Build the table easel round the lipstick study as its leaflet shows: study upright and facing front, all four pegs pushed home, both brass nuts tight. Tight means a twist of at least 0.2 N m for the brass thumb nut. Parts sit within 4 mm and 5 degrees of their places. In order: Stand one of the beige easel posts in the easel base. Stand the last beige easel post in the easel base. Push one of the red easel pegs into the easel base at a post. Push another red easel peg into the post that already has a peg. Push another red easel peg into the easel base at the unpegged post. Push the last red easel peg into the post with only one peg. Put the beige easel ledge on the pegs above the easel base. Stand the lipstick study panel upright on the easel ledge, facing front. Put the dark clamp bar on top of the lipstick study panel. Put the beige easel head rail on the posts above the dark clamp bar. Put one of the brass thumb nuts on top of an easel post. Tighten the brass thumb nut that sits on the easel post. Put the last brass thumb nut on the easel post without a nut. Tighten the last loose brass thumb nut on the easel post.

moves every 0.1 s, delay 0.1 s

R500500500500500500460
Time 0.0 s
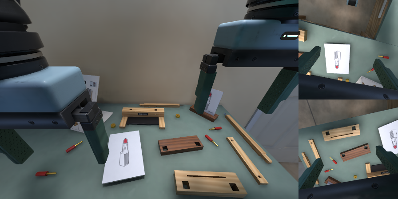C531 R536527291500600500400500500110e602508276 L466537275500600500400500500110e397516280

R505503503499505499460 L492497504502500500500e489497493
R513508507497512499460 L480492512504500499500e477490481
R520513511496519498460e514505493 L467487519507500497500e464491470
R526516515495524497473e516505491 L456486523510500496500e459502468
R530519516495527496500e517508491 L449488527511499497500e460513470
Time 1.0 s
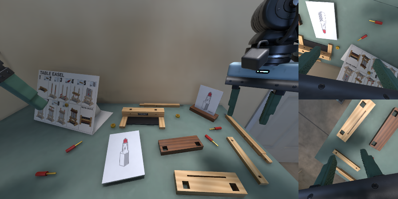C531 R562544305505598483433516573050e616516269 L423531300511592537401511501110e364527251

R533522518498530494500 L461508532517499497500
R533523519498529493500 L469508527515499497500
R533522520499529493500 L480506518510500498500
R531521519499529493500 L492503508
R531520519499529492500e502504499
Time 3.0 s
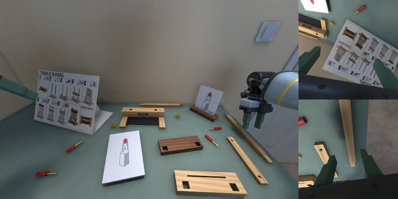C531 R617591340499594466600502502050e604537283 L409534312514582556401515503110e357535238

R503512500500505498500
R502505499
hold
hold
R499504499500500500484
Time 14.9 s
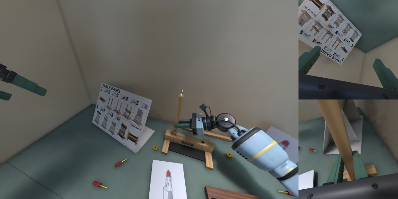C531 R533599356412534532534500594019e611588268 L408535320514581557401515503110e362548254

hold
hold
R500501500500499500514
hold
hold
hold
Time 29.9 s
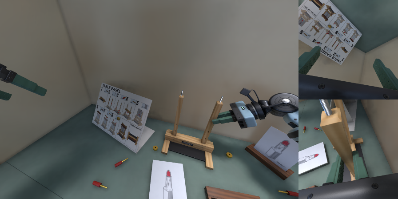C531 R570579343423557528534500594019e631569255 L408535320514581557401515503110e362548254

hold
hold
hold
R503498499
R510494496499500500500
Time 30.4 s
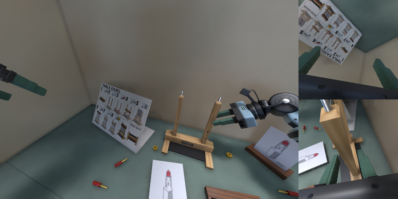C531 R570580343423557529534499594037e631569255 L408535320514581557401515503110e362548254

R517492492498501499500
R522496488495503496500
R524503483490505494500
R525512476486508491500
R525520472482511488500
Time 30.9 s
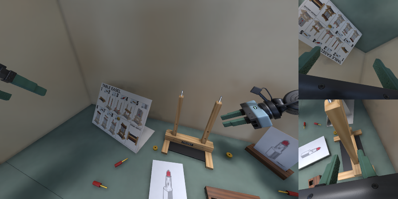C531 R581579336429565526540507591037e636563248 L408535320514581557401515503110e362548254

R525526470480514487500
R525530470479515486500
R525531468479516486500
R525530467480516486500
R525530466481517485500
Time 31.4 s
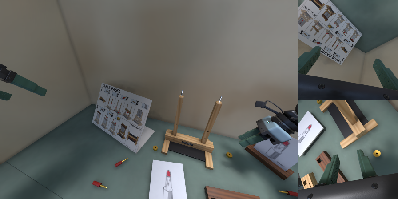C531 R595594319455588513568525569037e641557238 L408535320514581557401515503110e362548254

R524529467481517484500
R523529467482517484500
R524529467483517484500
R525528466484517483500
R524526468486516483500
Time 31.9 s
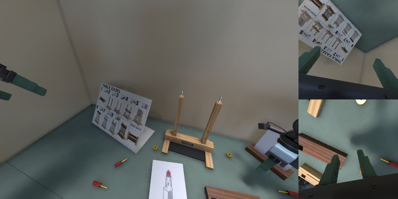C531 R609610301484598491592518534037e643555232 L408535320514581557401515503110e362548254

R521524472489514485500
R515522478491510488500
R510519485494506492500
R505515492497503496500
R502507497
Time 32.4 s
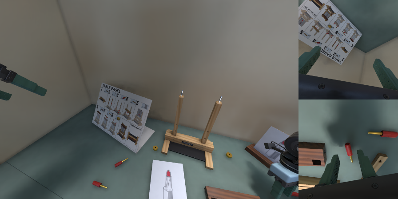C531 R617623288503597475599500513037e643556231 L408535320514581557401515503110e362548254

hold
R500500500500500500500
hold
R499503500500500500491
R498508499
R497513498500499500500
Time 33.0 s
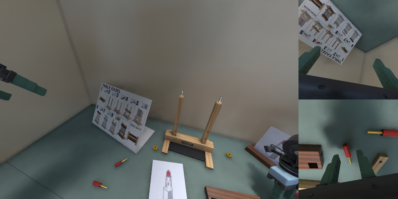C531 R617625288503597475599500513028e643557231 L408535320514581557401515503110e362548254

R497516496
R498517496
R500514497
R501509499
R501504500
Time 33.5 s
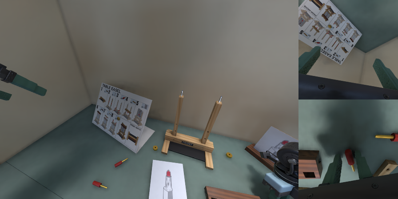C531 R617633286504597475599500513028e642559231 L408535320514581557401515503110e362548254

R500501500
hold
hold
R500500500500500500472
hold
hold
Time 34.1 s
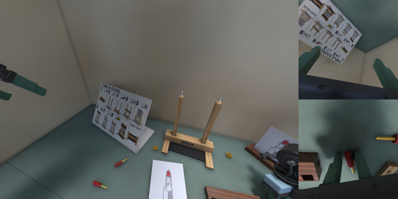C531 R617633286504597475599500513013e642559231 L408535320514581557401515503110e362548254

hold
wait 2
R499497500500499500500
R497489502500496501500
R495481505501491502500
R493477509502486502500
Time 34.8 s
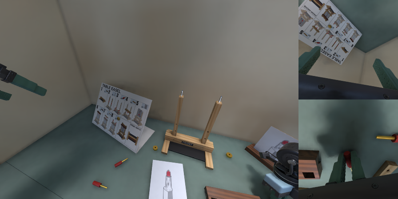C531 R616630287504597475598501518012e643558231 L408535320514581557401515503110e362548254

R490477513502479503500
R486480516502472504500
R483483517503468505500e497502512
R481487516503467504500e497502512
R480489515503467503500
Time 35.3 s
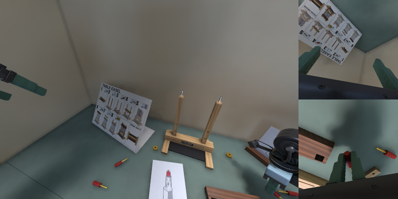C531 R609619294507598483578505562012e641559237 L408535320514581557401515503110e362548254

R477492513503466503500
R475494513503466503500
R474496512503466502500
R474498513503466501500
R472500513503466501500
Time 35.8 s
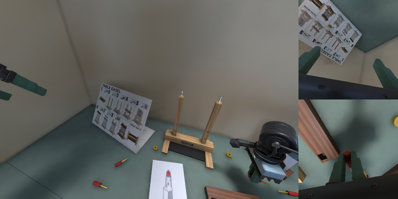C531 R595615302510599495523503597012e637564246 L408535320514581557401515503110e362548254

R471502512503466500500
R471503512503466499500
R471504513503466498500
R472506514503466498500
R473508514503466497500e488506517
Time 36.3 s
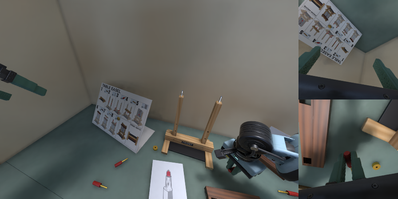C531 R579617309512599507459498591012e631569256 L408535320514581557401515503110e362548254

R474510514504467497500e488505516
R475511515504468496500
R477512517504470496500
R480511518503474496500
R487510517502480497500
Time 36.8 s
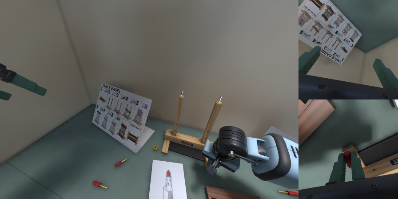C531 R566622318510597521414498551012e623573264 L408535320514581557401515503110e362547254

R493506515502486498500
R498502514501493499500
R500500510
R500500504500499500500
hold
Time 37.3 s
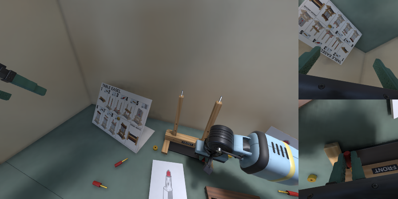C531 R563625324509597524406500535012e621573267 L408535320514581557401515503110e362547254

hold
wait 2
R500499501
R501499502
R501499504
R501500505
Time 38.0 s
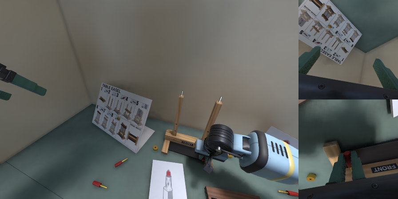C531 R563624325509597524406500534012e621573267 L408535320514581557401515503110e362547254

R502500505
R502500506
R502500506
R501500505
R501500505
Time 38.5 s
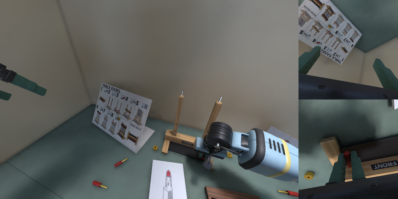C531 R564624328509597524406500534012e620573268 L408535320514581557401515503110e362547254

R502500505
R502500505
R501500505
R501500506
R501500506
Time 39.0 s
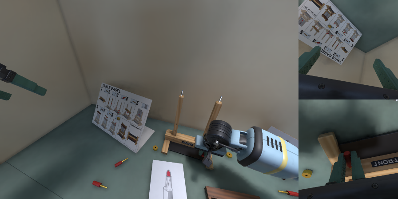C531 R565625330509597524406500534012e620573268 L408535320514581557401515503110e362547254

R501500505
R501500505
R501500506
hold
R500500500
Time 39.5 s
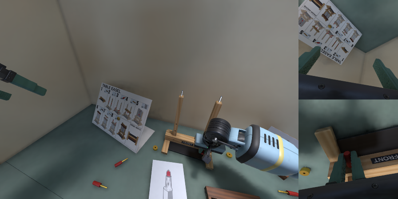C531 R566625333509597524406501534012e619573269 L408535320514581557401515503110e362548254

R499500499
hold
hold
hold
hold
R499500500500500500525
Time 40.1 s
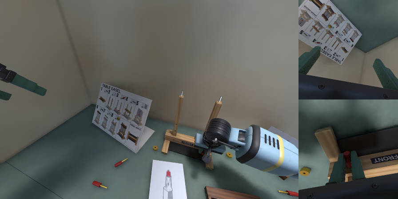C531 R566625333509597524406500534012e619573269 L408535320514581557401515503110e362547254

hold
hold
hold
hold
R501494497
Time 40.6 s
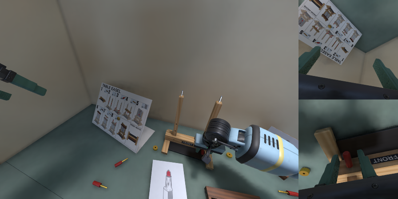C531 R566625333509597524406500534037e619573269 L408535320514581557401515503110e362547254

R502486493500501500500
R509481487499503501500
R517482481497506502500
R527487474495510504500
R535493469493514506500
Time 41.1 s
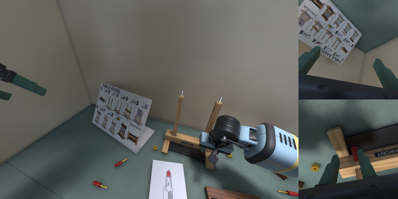C531 R571617326508597521409499541037e627568262 L408535320514581557401515503110e362547254

R539499465491517508500
R540502464490519509500
R541503466490521510500
R541502470490522510500
R541500471490522511500
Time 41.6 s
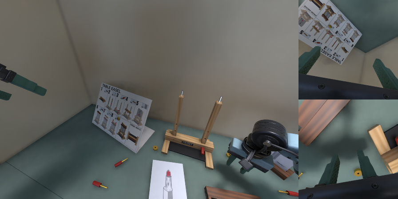C531 R591616309498600505426495567037e638561244 L408535320514581557401515503110e362548254

R542500472492522511500
R545501475493522511500
R547502479494523511500
R548503484495523510500
R548504488495523509500
